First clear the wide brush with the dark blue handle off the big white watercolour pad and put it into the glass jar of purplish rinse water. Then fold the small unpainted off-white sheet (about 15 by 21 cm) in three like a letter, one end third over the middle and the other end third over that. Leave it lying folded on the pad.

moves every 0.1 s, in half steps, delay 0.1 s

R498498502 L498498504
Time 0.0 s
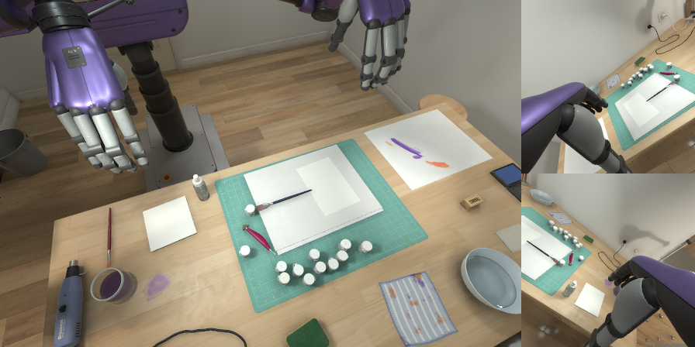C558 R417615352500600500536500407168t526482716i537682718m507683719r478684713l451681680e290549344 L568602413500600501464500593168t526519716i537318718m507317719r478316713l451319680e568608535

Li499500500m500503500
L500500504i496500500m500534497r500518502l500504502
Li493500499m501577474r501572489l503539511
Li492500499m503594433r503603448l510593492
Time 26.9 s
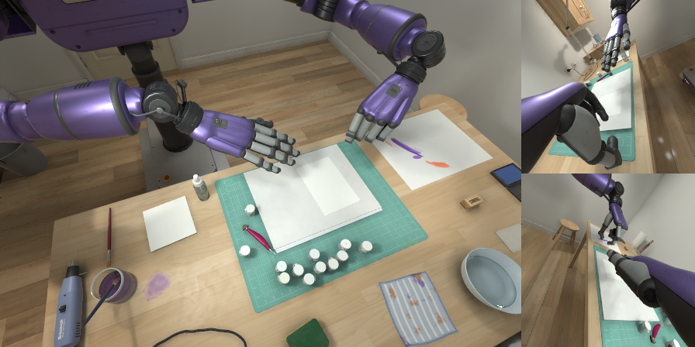C558 R486668374516599505598484493054t597682630i548755666m508769679r469754671l431710655e322595348 L591667397486599493566514574028t529457698i528379700m511424630r483430615l462432604e569605528

Lt583426475i505403493m495411589r494453585l495488550
Lt561404450i518395467m496332554r487363580l477427577
Lt510403435i515440471m500337498r489330525l460368542
Li513477483r493371470l472376497
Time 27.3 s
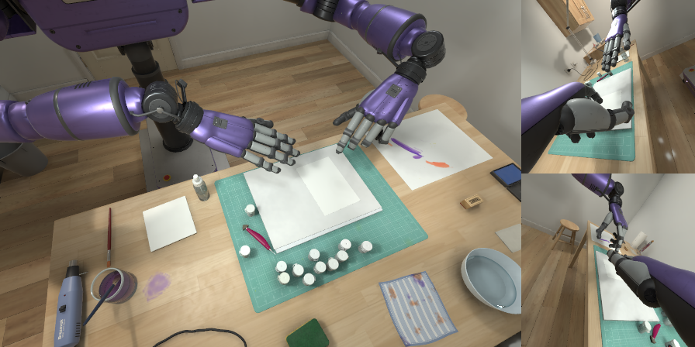C558 R486668374516599505598484493054t597682630i548755666m508769679r469754671l431710655e322595348 L591667397486599493566515574050t618384676i533280695m505335723r476379704l456417660e569605528

Lt480470479i506489489m501474481l494426467
Lt487490495m500486486r499483484l502481485
R498500504 L498502502t492497501l502491491
R502508504 L494510500t495498500
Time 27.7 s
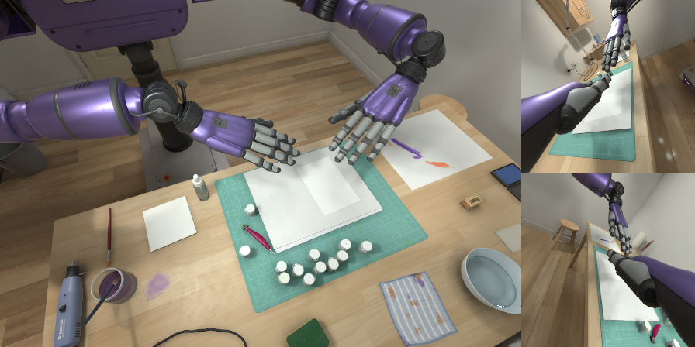C558 R486668374516599505598484493054t597682630i548755666m508769679r469754671l431710655e322595348 L591667397486599493566514574048t602320630i546251671m507240687r469250674l430290654e569605528

R508520508 L488520498
R518542512 L480540496
R528558516498502500500 L472558492500502500500
R530564519e538544523 L468566489
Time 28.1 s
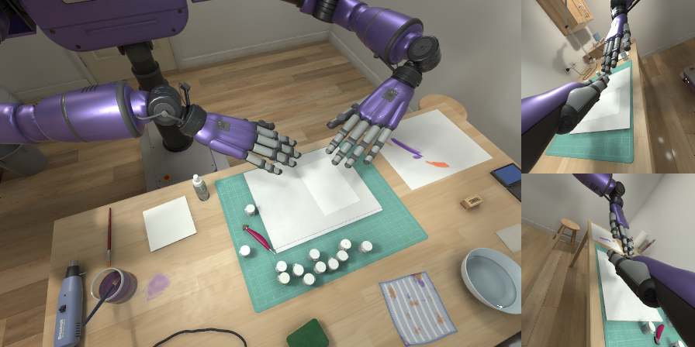C558 R488673375516599505599484493054t597682630i548755666m508769679r469754671l431710655e324598349 L589672396487599493566514574051t597318630i547249670m507232679r469247671l431286649e568607528

R530560519498502498500e534542523 L470562489
R522544514e524536518 L478544494498502500500
R512526510 L486524498
R504508504 L494508500
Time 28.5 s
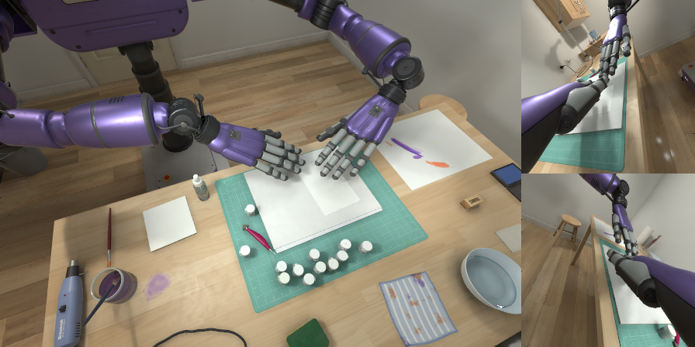C558 R494686378515599505599486492054t597682630i548755666m508769679r469754671l431710655e331605353 L583685394486599494567514573051t597318630i547249670m507232679r469247671l431286649e567612526

R500500504
hold
hold
R498500502
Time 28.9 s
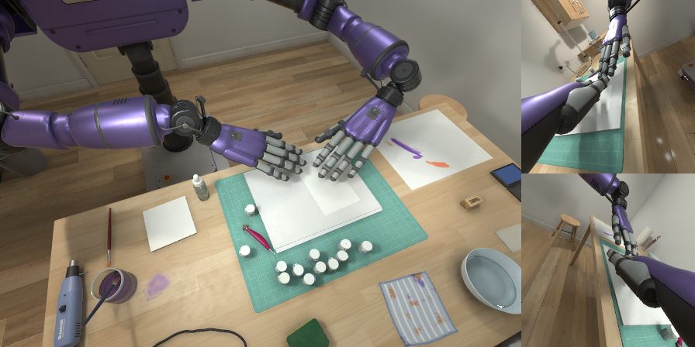C558 R495687378516599504598484492054t597682630i548755666m508769679r469754671l431710655e331606354 L582687393486599493567514573051t597318630i547249670m507232679r469247671l431286649e567613526

hold
R498504502 L498502504
R498512504 L498512504
R498522504 L498522502
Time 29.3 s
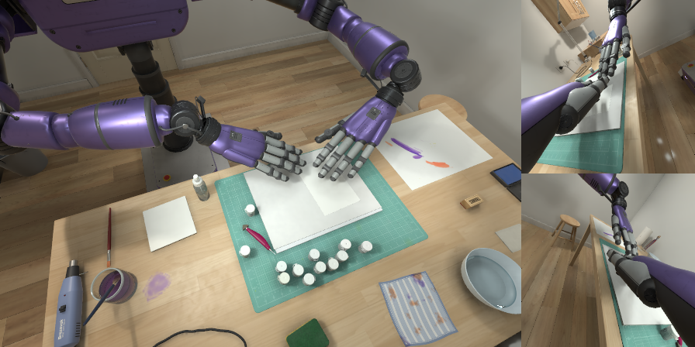C558 R495688378516599504598484492054t597682630i548755666m508769679r469754671l431710655e331606354 L582687393486599493567514573051t597318630i547249670m507232679r469247671l431286649e567613527

R498528502 L498530502
R498530500 L498532502
R498528502 L500528502
R498522504 L500520502
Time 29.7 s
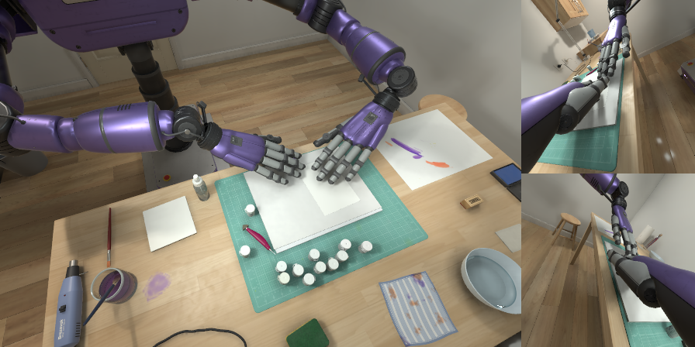C558 R495694378516599505598484492054t597682630i548755666m508769679r469754671l431710655e331610355 L582693393486599493567514573051t597318630i547249670m507232679r469247671l431286649e566615526

R498512504 L498512502e495510470
R496508500 L500506506m501500501
R496504498m500498502 L504502508m501501502
R496502496 L508502510
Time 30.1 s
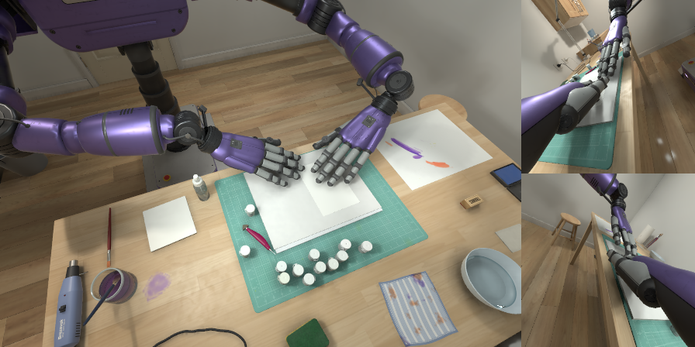C558 R495697378517598504598483492055t597682630i548755666m508770677r469754671l431710655e331613356 L582696393486599493567515573052t597318630i547249670m507230676r469247671l431286649e566616526

R496502494m499497503 L510500512m501503504
R498502490m498497503e512494504 L512500514m500504504
R502500488m498496503e516492504 L514502514m500504504
R506500484m498496504e520498508 L518502514
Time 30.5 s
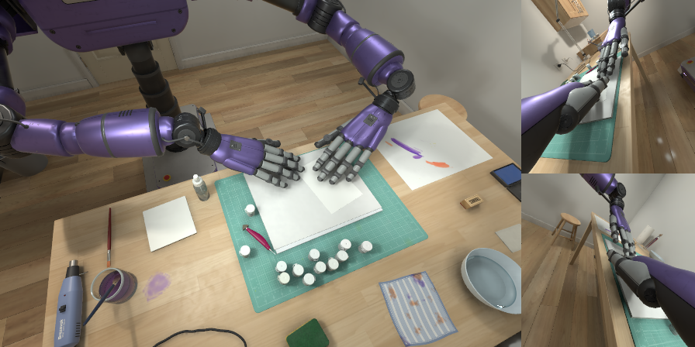C558 R495697376518598504598483492055t597682630i548755666m509770676r469754671l431710655e330612355 L584696395486599492567515573052t597318630i547249670m508230677r469247671l431286649e566616527

R510500484e522498510 L520502514
R514500482m498496505e528498512 L522500516m499504504
R518500482e532498515 L522502518
R522500482e534510519 L524502518
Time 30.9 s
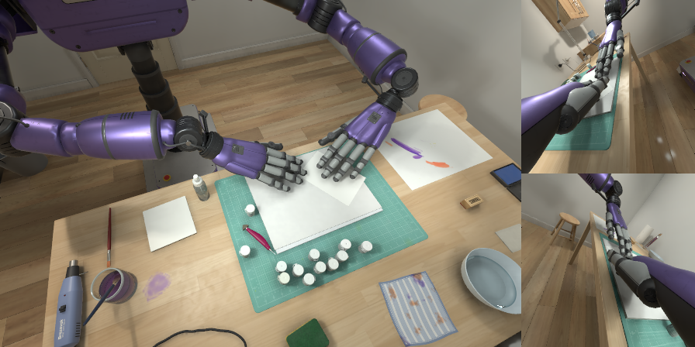C558 R498697372518598505598483493054t597682630i548755666m508769677r469754671l431710655e332611356 L589696398486599492567516572051t597318630i547249670m508231678r469247671l431286649e566615527

R528500483m499496505e538528527 L526502518
R532502485m499496505e543532533 L526500520m499503504
R534504487e547518533 L526500520
R536502491 L526500518
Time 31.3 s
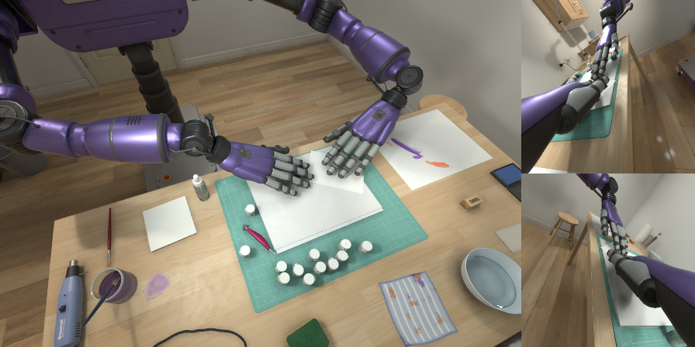C558 R504697368517598505598483493054t597682630i548755666m507769677r469754671l431710655e338614359 L594697402485599492567516572051t597318630i547249670m508231678r469247671l431286649e566615527

R538502493m499495506 L526502518m499503504
R536502495 L524502518
R534502497 L520500518
R530502499m500495506 L516500516
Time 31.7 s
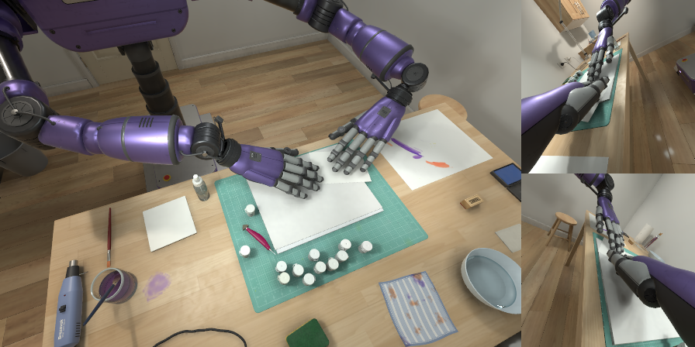C558 R512697366518598505598483493054t597682630i548755666m507769678r469754671l431710655e346614364 L600697406485599491567516572051t597318630i547249670m507231678r469247671l431286649e566614527

R526502500 L514502514m500504504
R518500502 L512502510
R508496504
R500488502 L502504504502500496500
